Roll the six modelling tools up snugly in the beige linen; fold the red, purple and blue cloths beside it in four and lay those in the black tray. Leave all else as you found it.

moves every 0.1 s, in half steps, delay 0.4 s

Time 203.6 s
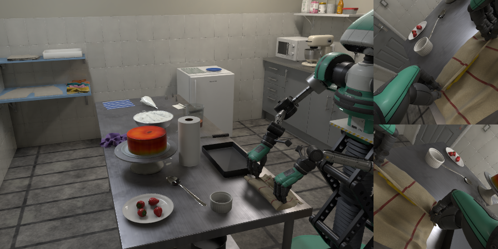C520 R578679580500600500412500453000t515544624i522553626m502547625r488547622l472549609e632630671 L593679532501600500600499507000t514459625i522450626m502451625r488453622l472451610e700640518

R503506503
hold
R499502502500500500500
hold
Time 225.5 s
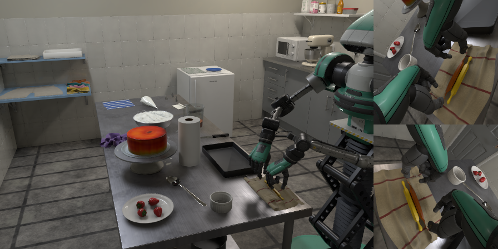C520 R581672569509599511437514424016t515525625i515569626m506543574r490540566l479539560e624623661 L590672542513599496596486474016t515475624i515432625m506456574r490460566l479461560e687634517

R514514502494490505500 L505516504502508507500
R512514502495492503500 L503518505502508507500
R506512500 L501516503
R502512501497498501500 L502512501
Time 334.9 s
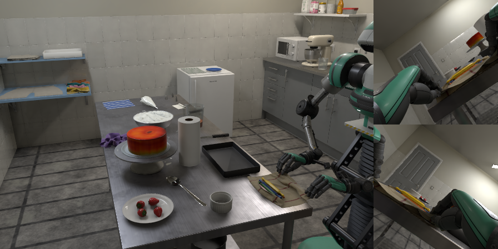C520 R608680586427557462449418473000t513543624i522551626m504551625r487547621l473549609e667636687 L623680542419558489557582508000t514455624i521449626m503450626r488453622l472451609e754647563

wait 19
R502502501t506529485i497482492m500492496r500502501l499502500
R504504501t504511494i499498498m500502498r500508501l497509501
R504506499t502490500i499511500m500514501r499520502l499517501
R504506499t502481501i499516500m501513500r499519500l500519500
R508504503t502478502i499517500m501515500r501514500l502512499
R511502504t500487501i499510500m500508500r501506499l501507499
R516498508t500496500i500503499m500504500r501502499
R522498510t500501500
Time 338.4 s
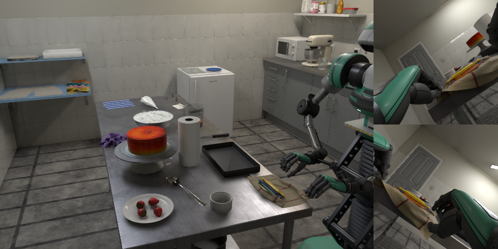C520 R615681588427557462450418473028t515525625i521568625m504568625r488569621l472571609e669636689 L623680542419558489557582508000t514455624i521449626m503450626r488453622l472451609e754647563

hold
R501494498501500498500t500496500i500504500m500504500r500504500l500503500
R499486497502502494500t500491500i500509500m500509500r500509500l501509500
R496476494506502489500t500486500i500514500m500514500r500512500l500514500
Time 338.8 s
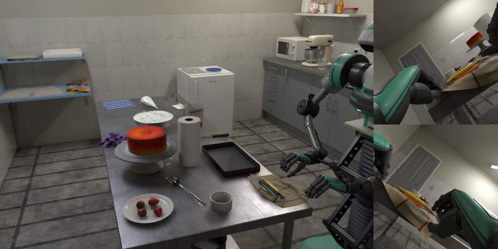C520 R615681588427557462449418473028t515525625i521568625m504568625r488569621l472571609e669636689 L623680542419558489557582508000t514455624i521449626m503450626r488453622l472451609e754647563

R493466491508504484500t500483500i500516500m500516500r500514501l501514500
R489458488509504480500t500482500i500517500m500517500r500517500l500513499
R486456486510504476500t500482500i500517500m500518500r500516500l500512497
R479458482511504474500i500511500r500513499l500511496
R474464476511504474500i500506500r500508500
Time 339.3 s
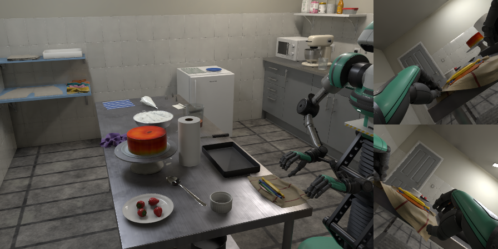C520 R615677587430562465445422471050t515515625i521580626m504580625r488579621l472583609e668634691 L623680542419558489557582508000t514455624i521449626m503450626r488453622l472451609e754647563

R472468471513504475500r500504500
R471470469513504475500t500499500
R471470469511504474500e458496458
R471472469511504474500e457494453
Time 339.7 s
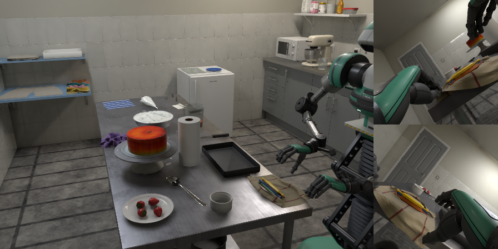C520 R612669584441576472431435468090t515494625i521599626m504599625r487598622l472598606e664633689 L623680542419558489557582508000t514455624i521449626m503450626r488453622l472451609e754647563

R469478468511504474500e461494448
R466484465510504476500e465494443
R463496461510506476500e469494438
R461504459509506475500e473494433
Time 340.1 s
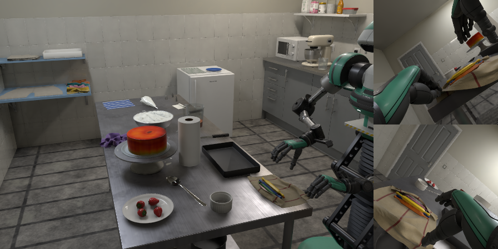C520 R606664578456587480420451465092t515493625i521600626m504600625r487601622l472600604e656633681 L623680542419558489557582508000t514455624i521449626m503450626r488453622l472451609e754647563

R463514455508504477500e476492430
R462520451507504479500e477490426
R461522448507504479500
R458522449507506479500
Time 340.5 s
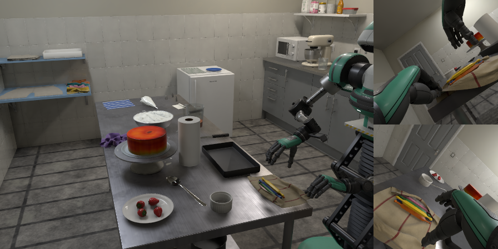C520 R599662571472595489411470465092t515493625i521600626m504600625r487601622l472600604e650631668 L623680542419558489557582508000t514455624i521449626m503450626r488453622l472451609e754647563

R462520457507504481500
R470518464505504485500
R479512476503504491500
R486508485502502494500
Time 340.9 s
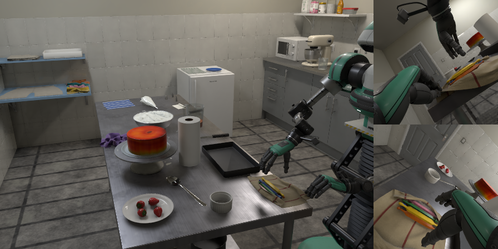C520 R591667560490599496406489467092t515493625i521600626m504600625r487601622l472600604e645629651 L623680542419558489557582508000t514455624i521449626m503450626r488453622l472451609e754647563

R494504494
hold
hold
hold
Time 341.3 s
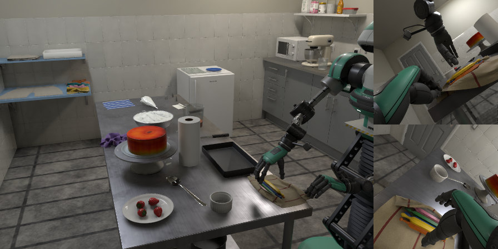C520 R586670554499600500405499469092t515493625i521600626m504600625r487601622l472600604e644625641 L623680541419558489557582508000t514455624i521449626m503450626r488453622l472451609e754647563

hold
hold
hold
hold
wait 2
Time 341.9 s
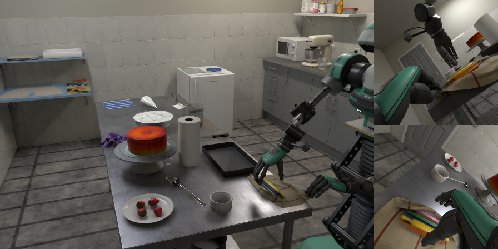C520 R586670554498600500405498469092t515493625i521600626m504600625r487601622l472600604e644625641 L623680542419558489557582508000t514455624i521449626m503450626r488453622l472451609e754647563

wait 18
R499506502
R497514503
R496524505
R495530507
R497532508
R497530508
R499524504
R502518501
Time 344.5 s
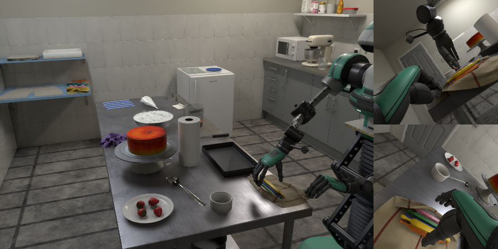C520 R585674554499600500405498469092t515493625i521600626m504600625r487601622l472600604e645626641 L623680542419558489557582508000t514455624i521449626m503450626r488453622l472451609e754647563

R503516499
R503514499
R500510500
R500506500
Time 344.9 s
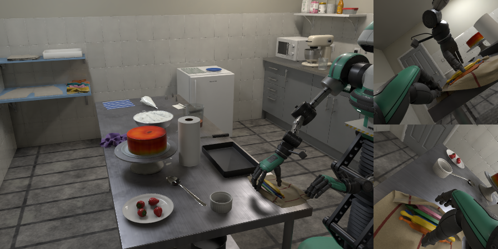C520 R585680556499600500405499469092t515493625i521600626m504600625r487601622l472600604e646627641 L623680542419558489557582508000t514455624i521449626m503450626r488453622l472451609e754647563

hold
hold
hold
hold
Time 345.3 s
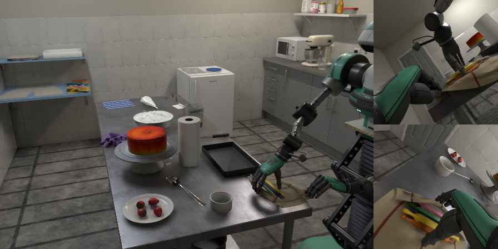C520 R585683555498600500405498469092t515493625i521600626m504600625r487601622l472600604e646628641 L623680542419558489557582508000t514455624i521449626m503450626r488453622l472451609e754647563

hold
R502500501
hold
hold
R500498500
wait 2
